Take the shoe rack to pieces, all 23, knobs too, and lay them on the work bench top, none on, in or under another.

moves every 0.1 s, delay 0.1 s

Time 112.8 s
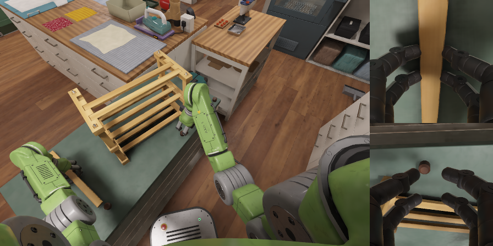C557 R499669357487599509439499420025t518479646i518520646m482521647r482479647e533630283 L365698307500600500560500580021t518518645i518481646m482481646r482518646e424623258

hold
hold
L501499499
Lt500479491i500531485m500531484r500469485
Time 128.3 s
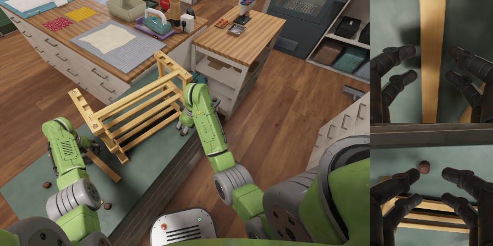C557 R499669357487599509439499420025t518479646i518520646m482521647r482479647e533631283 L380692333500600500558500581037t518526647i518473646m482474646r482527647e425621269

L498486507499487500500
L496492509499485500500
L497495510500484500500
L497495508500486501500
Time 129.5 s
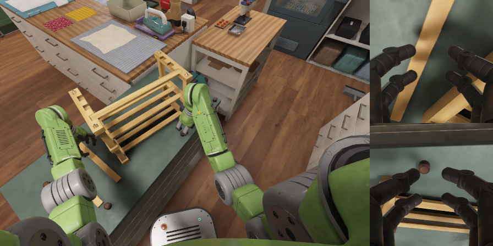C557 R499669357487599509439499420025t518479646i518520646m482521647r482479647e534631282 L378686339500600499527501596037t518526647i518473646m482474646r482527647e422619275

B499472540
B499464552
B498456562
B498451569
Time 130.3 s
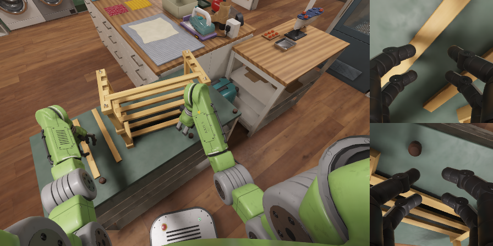C556 R499669357487599509439499420025t518479646i518520646m482521647r482479647e533631283 L377686339500600499527501596037t518526647i518473646m482474646r482527647e421619276

B499455565
B499461556
B499468546
B499477534
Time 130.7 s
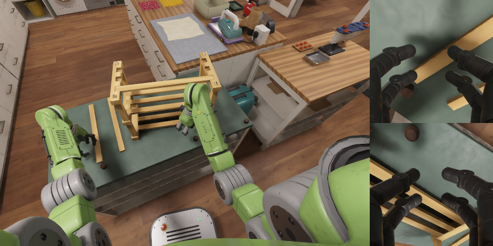C557 R498669357487599509439499420025t518479646i518520646m482521647r482479647e532631283 L377686339499600499527501596037t518526647i518473646m482474646r482527647e420619275

B499486520
hold
hold
hold
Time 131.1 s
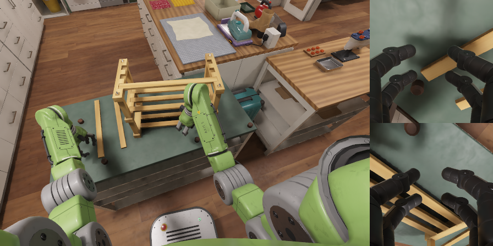C557 R499669357487599509439499420025t518479646i518520646m482521647r482479647e533631283 L378686339500600499527501596037t518526647i518473646m482474646r482527647e421619275

hold
hold
hold
R497490498501498499500t500495500i500505500m500505499r500495500
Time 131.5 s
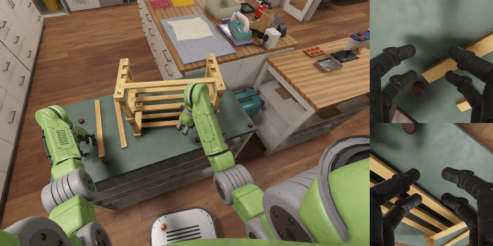C557 R499669357487599509439499420025t518479646i518520646m482521647r482479647e533631283 L378686339500600499527501596037t518526647i518473646m482474646r482527647e421619275

R490478497502496498500t500490500i500510500m500510499r500490500
R483464496504492497500t500490500i500511500m500511500r500490500
R480454494506490496500r500493500
R481448493507488497500
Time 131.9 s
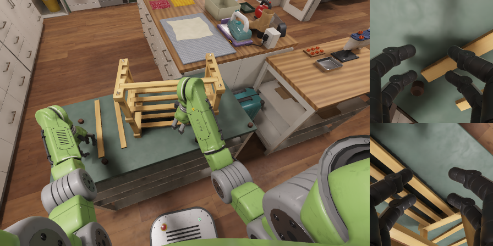C557 R493656356490599514448507415046t518469646i518531647m482531647r482469647e530625284 L378686338500600499527501596037t518526647i518473646m482474646r482527647e421619275

R485447494507487498500i500501500m500501500
R489446497506486498500
R490446502506485499500
R492447509504484499500
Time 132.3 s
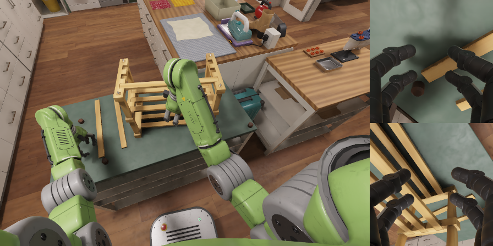C557 R486630356488597522469518406048t518468646i518532647m482532647r482468647e526613286 L378686339500600499527501596037t518526647i518473646m482474646r482527647e421619275

R493449516502484498500
R494456524500485497500
R495465530497485496500
R496476536495486494500
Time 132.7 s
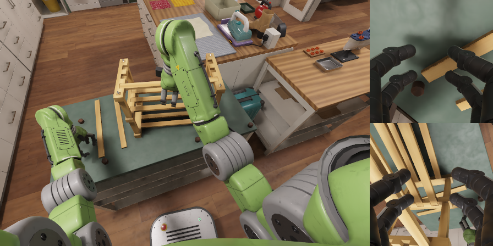C557 R483614365489598518490517402048t518468646i518532647m482532647r482468647e522594296 L378686339500600499527501596037t518526647i518473646m482474646r482527647e421619275

R496485538493488493500
R496496534491489493500
R497504527490491493500
R499510515493494495500
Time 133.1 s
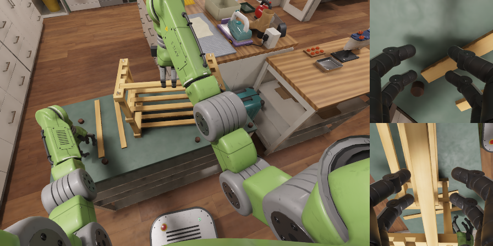C557 R481611379498600502508503400048t518468646i518532647m482532647r482468647e515577312 L378686338500600499528501596037t518526647i518473646m482474646r482527647e422619274

R501512505497497498500
R502509499
hold
hold
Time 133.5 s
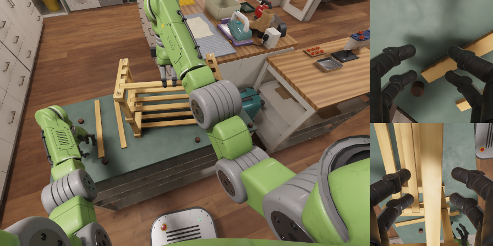C557 R481615380500600499510499401048t518468646i518532647m482532647r482468647e514577315 L378686338500600499527501596037t518526647i518473646m482474646r482527647e422619274

hold
hold
hold
R502503498t500505500i500494500m500494500r500506500
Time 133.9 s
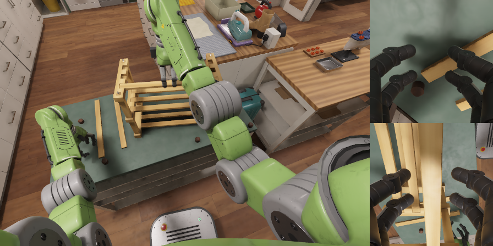C557 R481615380500600500510500401048t518468646i518532647m482532647r482468647e514577315 L378686338500600499527501596037t518526647i518473646m482474646r482527647e422619274

R503507498t500511500i500489500m500489500r500511500
R503510498t500512500i500488500m500488500r500512500
R503510498t500512500i500488500m500488500r500512500
R502506499t500507498i500489497m500489497r500511497
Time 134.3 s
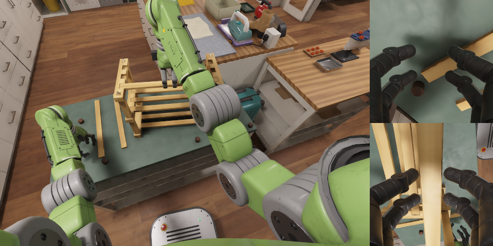C557 R482619380500600500510500401025t518480647i518521647m482521647r482479647e515581314 L378686338500600499527501596037t518526647i518473646m482474646r482527647e422619275

Rt500516493i500475489m500475489r500525489
Rt500527485i500462477m500461477r500538477
Rt500529484i500459475m500459475r500540475
Rt500528485i500460476
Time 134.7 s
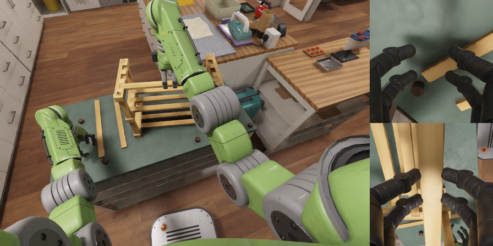C557 R482619380500600500510500401021t518482645i518519646m482519646r482482646e515581314 L378686338500600499527501596037t518526647i518473646m482474646r482527647e422619275

Rr500539477
hold
R501495499
R501489499
R501484499
R502482498
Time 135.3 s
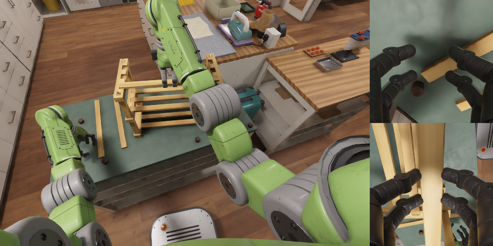C557 R482616380500600500510500401021t518482645i518519646m482519646r482482646e515578314 L378686338500600499527501596037t518526647i518473646m482474646r482527647e422619274

R502487498
hold
hold
hold
R493491492501499504500
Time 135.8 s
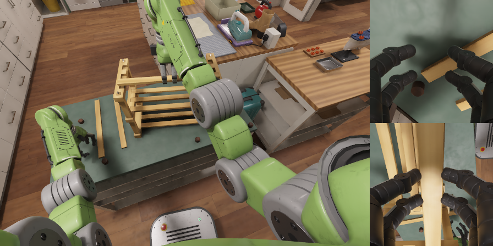C557 R482613380500600500510500401021t518482645i518519646m482519646r482482646e515575315 L378686338500600499527501596037t518526647i518473646m482474646r482527647e422619275

R484484483503498508500
R476484470505497511500
R474493461505496512500e503521472 Le499499502
R478509458505496510500
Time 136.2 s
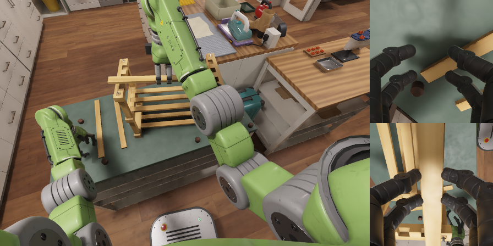C557 R473608372488599505513507401021t518482645i518519646m482519646r482482646e515581305 L378686338500600499528501596037t518526647i518473646m482474646r482527647e422619274

R484525460504496506500
R489537464502496503500
R493543468501496501500
R495546471500497499500
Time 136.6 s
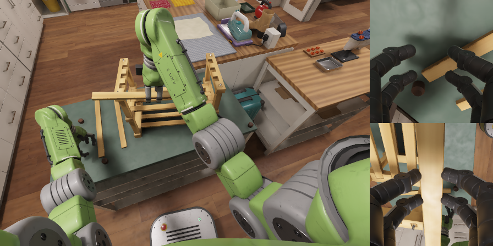C557 R466619356479597510518514403021t518482645i518519646m482519646r482482646e518598293 L378686339500600499527501596037t518526647i518473646m482474646r482527647e422618275

R496547473500497498500e506530478
R497548475499497497500
R498548477499497497500
R498549480499498496500
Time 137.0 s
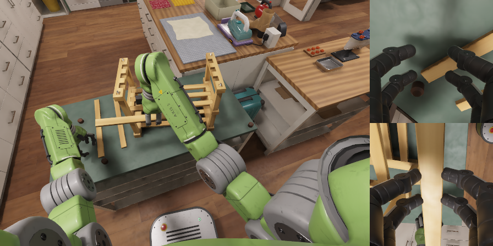C557 R464639345482598509523513403021t518482645i518519646m482519646r482482646e521610284 L378685339500600499528501596037t518526647i518473646m482474646r482527647e422618275

R498550481499498496500
R498551483499498496500
R498551485498497496500
R497551487498497495500
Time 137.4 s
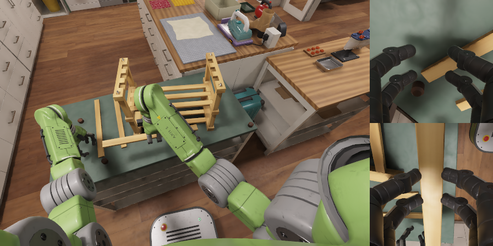C557 R463661338488599507527510404021t518482645i518519646m482519646r482482646e522620279 L378685339500600499527501596037t518526647i518473646m482474646r482527647e422618275

R497551489498497495500
R496552492497497494500
R496550495496497494500
R498543497497498496500
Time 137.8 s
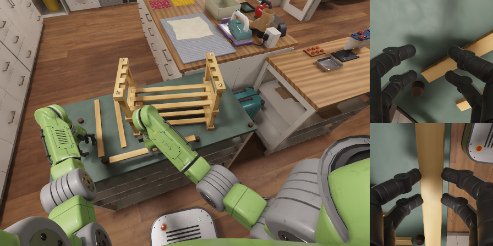C557 R461686334499600501532501405021t518482645i518519646m482519646r482482646e518626281 L378685339500600499527501596037t518526647i518473646m482474646r482527647e422618275

R500534499
R501522500500500500500
R501511499
R501504499
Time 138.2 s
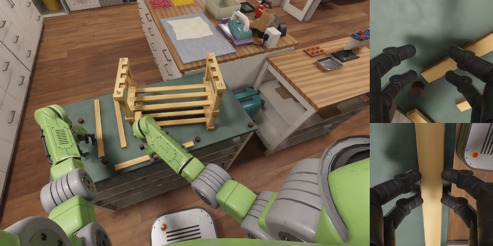C557 R461697333501600499533499406021t518482645i518519646m482519646r482482646e517629281 L378685339500600499527501596037t518526647i518473646m482474646r482527647e422618275

hold
hold
hold
Rt500514494i500478490m500477490r500521491
Rt500499500i500499500m500499500r500501500
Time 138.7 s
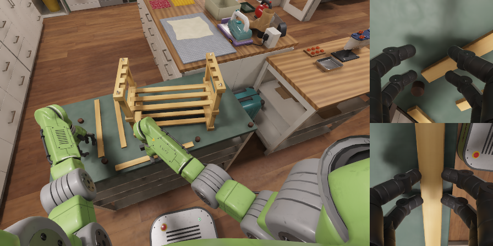C557 R461698334500600499533499406021t518482646i518519646m482519646r482482646e517629281 L378685339500600499527501596037t518526647i518473646m482474646r482527647e422618275

Ri500501500m500501500r500499500
Rt500499500i500501500m500501500r500499500
Rt500499500i500501500m500501500r500499500
Rt500498500i500502500m500502500r500499500
Rt500495500i500505500m500505500r500495500
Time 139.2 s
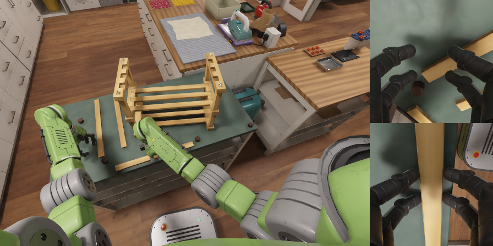C557 R461697334500600499533499406028t518478646i518522646m482522647r482478646e517629281 L378685339500600499527501596037t518526647i518473646m482474646r482527647e422618275

hold
hold
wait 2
Rt500500501
hold
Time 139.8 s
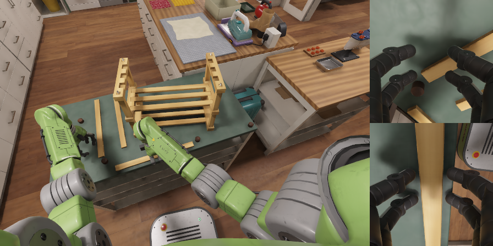C557 R461697334500600499533499406037t518474647i518527646m482526647r482474646e517629281 L378685339500600499527501596037t518526647i518473646m482474646r482527647e422618275

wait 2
R501488500t500494500i500505500m500505500r500494500 L503489503500496500500t500506500i500495501m500494501r500505500
R502475500500501500500t500489500i500511500m500511500r500489500 L505477507500491500500t500511500i500489501m500489501r500511500
R503468503501506500500t500488500i500512500m500512500r500488500 L507466510500486500500t500511500i500489500m500488500r500512500
R506466506500512499500i500508500m500508500r500492500 L509461512500483500500
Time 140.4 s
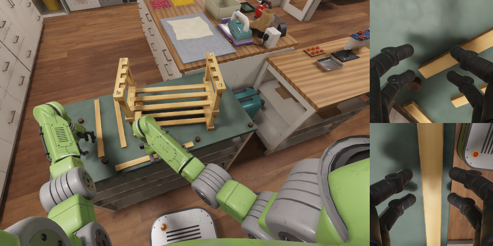C557 R461691334500600500531500405051t518466647i518533647m482533647r482467646e518627281 L379679341500600499519501598052t518534647i518467647m482467647r482533647e422615277

R510464512500516499500 L510459514500481500500
R512462518500518499500 L511459514499481499500i500498500m500499500
R515460521500519498500 L512459514499481499500
R516458522501518498500 L513459515499481499500
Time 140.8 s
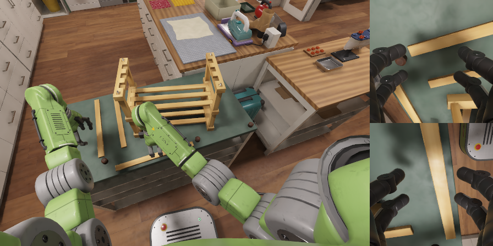C557 R466673341501600500504500400062t518461647i518539647m482539647r482461646e517621285 L383660348500600499488501599061t518539647i518461647m482461647r482539647e422608282

R518457522501518498500 L513460514499481499500
R519455522501519499500 L514460515500481499500
R520454523501519499500 L516461516500481500500
R522455523501519499500 L518461516500481500500
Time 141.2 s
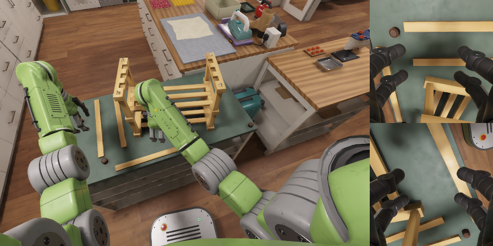C557 R472657349502600501480502402062t518461647i518539647m482539647r482461646e517612290 L388645353502600499463501593061t518539647i518461647m482461647r482539647e422599287

R523456524501519499500e500482511 L518462517500481499500e503471517
R524457523501519499500e499492512 L519463518500481499500e503468517
R525458524500518499500 L521465518499481499500
R526460524500518499500 L522467518499482500500
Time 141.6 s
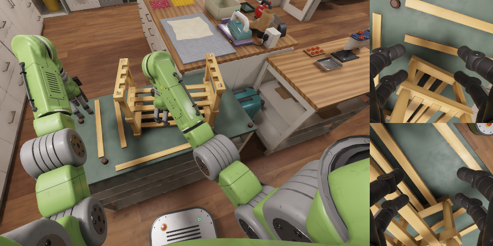C557 R482640360503600503454504411062t518461647i518539647m482539647r482461646e518603298 L396631361502600499439502579061t518539647i518461647m482461647r482539647e424588294

R528461524501519499500 L522469519500482500500
R530463525501519499500 L524470519500481500500
R532466526501519500500 L525473519500481500500
R534469526501519501500 L525476520500481500500
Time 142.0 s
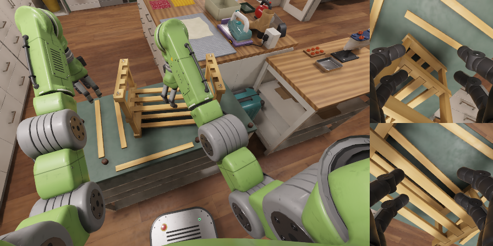C557 R494624371505600502431505428062t518461647i518539647m482539647r482461646e522588305 L405618370503600499419503559061t518539647i518461647m482461647r482539647e427579301

R535473526501518501500 L526480520500481500500
R536476527501518500500 L527482520500481500500
R538480528501519501500 L527486519501481501500e512490519
R539484529501519501500 L527490518501481501500e512492518
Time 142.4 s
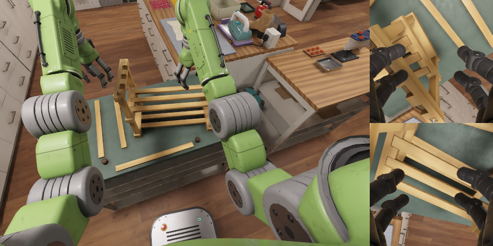C557 R510613384504600501412504452062t518461647i518539647m482539647r482461646e527578313 L417610380502600499405503530061t518539647i518461647m482461647r482539647e431573309

R539490528501519501500 L527496517501481501500e512494517
R538496527501518502500 L525501516500481501500e512494514
R534502524501518502500e516501523 L521506513500481501500e511498511
R527507519501517502500e508500512 L517510510501482501500e509506510
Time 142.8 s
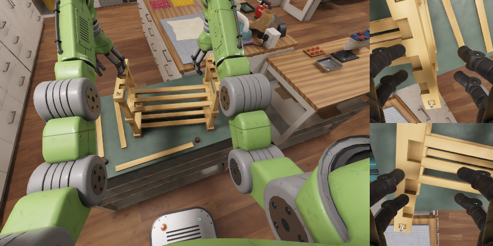C557 R526610396501600500402501478062t518461647i518539647m482539647r482461646e534574324 L427610387501600499400501502061t518539647i518461647m482461647r482539647e436570314

R515511510501512502500 L510512505501487501500
R505512502501506501500 L503512499
R499508498 L499507497501498500500
R498502497
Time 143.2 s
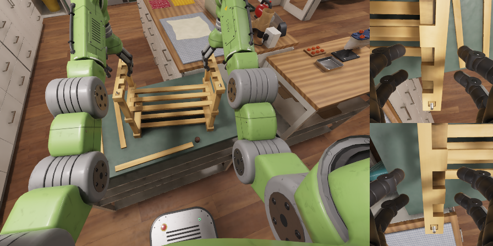C557 R530614399500600500401500490062t518461647i518539647m482539647r482461646e536576325 L430614389500600499400500491061t518539647i518461647m482461647r482539647e437574315

R499499498500500500500
R500499498
hold
hold
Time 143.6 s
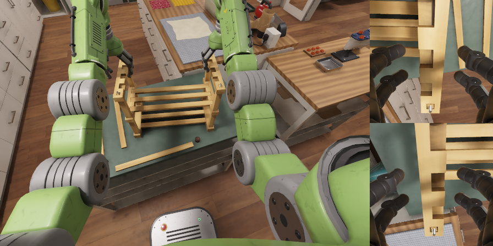C557 R530614399500600500401500490062t518461647i518539647m482539647r482461646e537577325 L430614389500600500401500490061t518539647i518461647m482461647r482539647e438574315

hold
R498499497 L499499496
hold
hold
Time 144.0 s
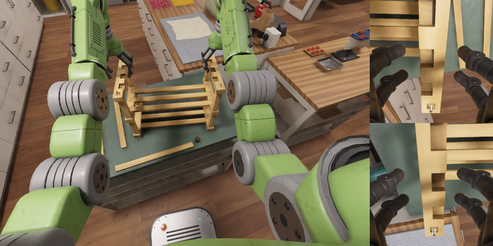C557 R530614399500600500401500490062t518461647i518539647m482539647r482461646e536577325 L430614389500600500400500490061t518539647i518461647m482461647r482539647e438575315

hold
hold
R500506499t500506500i500494500m500494500r500506500 L500506497t500494500i500506500m500506500r500494500
R500512499t500511500i500489500m500489500r500511500 L501513497t500489500i500511500m500511500r500489500e500505499
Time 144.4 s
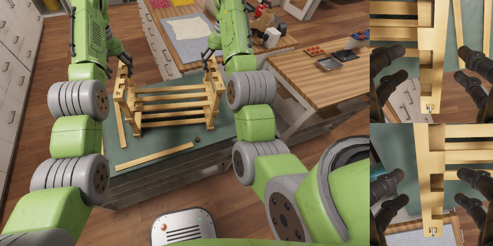C557 R530615399500600500401500490060t518462647i518538647m482538647r482462646e536577325 L430615389500600500400500490059t518537647i518462647m482462647r482538647e438575315

R499515498t500512500i500488500m500488500r500512500 L500517497t500488500i500512500m500512500r500488500
R500513498t500513500i500488500m500488500r500512500 L500514498t500487500i500512500m500512500r500487500
R500509498t500505500i500495500m500495500r500505500 L500509497t500498500i500505500m500505500r500495500
R500502498t500510497i500487497m500487496r500513497 L500502498t500491497i500512496m500512496r500487496
